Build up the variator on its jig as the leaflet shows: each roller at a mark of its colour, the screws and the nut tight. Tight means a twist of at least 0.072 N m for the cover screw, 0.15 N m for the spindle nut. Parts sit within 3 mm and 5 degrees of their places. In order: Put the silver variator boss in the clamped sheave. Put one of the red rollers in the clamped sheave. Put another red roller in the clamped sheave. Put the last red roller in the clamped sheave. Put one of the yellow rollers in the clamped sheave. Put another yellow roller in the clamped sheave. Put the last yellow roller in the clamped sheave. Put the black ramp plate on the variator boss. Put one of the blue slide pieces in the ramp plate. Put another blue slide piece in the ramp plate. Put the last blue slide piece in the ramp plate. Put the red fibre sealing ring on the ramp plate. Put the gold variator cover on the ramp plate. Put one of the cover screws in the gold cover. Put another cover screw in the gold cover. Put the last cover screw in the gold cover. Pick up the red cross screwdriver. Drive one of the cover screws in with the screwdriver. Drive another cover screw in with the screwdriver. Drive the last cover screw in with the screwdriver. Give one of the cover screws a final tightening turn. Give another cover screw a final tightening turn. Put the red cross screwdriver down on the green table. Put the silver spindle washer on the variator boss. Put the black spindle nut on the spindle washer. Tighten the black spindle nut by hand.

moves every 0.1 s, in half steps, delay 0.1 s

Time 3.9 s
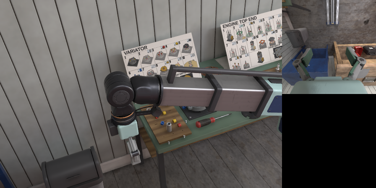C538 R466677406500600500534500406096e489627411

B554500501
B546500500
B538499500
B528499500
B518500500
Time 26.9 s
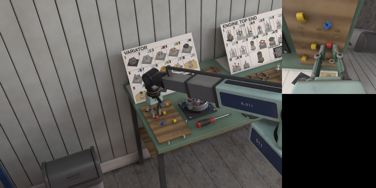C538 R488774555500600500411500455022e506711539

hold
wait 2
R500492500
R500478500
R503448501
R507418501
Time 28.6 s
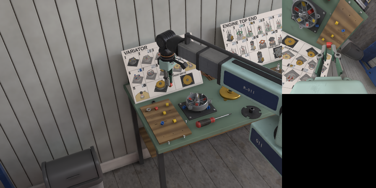C538 R510727561499600500447499415013e526671542

R636500536499430498500
R630534535499432498500
R615570531501434497500
R595598525502436499500
R571620519502442499500
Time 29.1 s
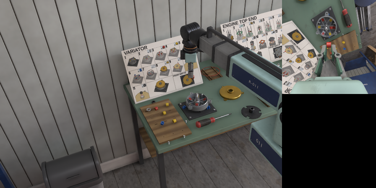C538 R540730569500600500499500400013e553675548

R554632514500448500500
R535630508500458500500
R521618506500470500500
R510592502502484499500
R504566503
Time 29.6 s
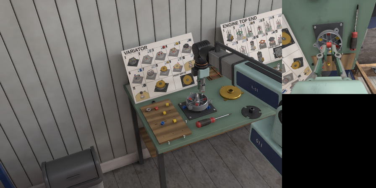C538 R549754572499600499530500405013e559693550

R500536500
R500516500
R500504500500500500500
hold
hold
R500510500
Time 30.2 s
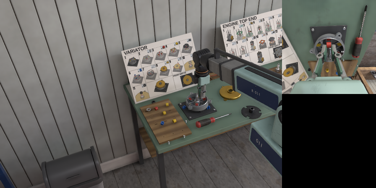C538 R549763572500600500533500406013e559701550

R500520500
R500524500
R500522500
hold
R500506500
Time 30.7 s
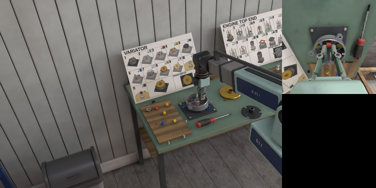C538 R549766572500600500533500406013e559703550

hold
hold
R500500500500500500515
R500500500500500500505
hold
hold
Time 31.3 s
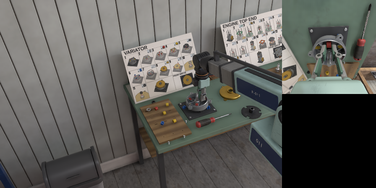C538 R549767572500600500533500406018e559704550

hold
hold
hold
R500486500500500500504
R498472505
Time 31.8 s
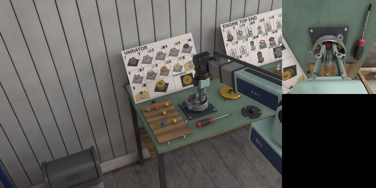C538 R549767572500600500533500406018e559704550

R492460533
R479460561500504500500
R436472560500526500500
R391486537500552500500
R356504501500582500500
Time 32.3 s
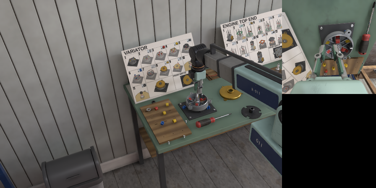C538 R544760580500600500526500403022e556699557

R345514479500600500500
R345522464500612500500
R348524458500612500500
R351528455500602500500
R359532457501586502500
